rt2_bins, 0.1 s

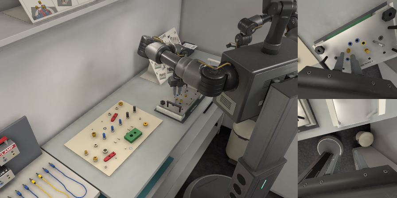R 428 -252 200, 0 0 -100, 50 -87 0, 44. L 469 157 105, 0 0 -100, -17 -99 0, 21. Base. Camera -552 832 1043, 70 -33 -63, -43 -90 0

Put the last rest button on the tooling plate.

0 128 128 128 128 128 128 153 125 140 133 128 128 128 196 128 128 128
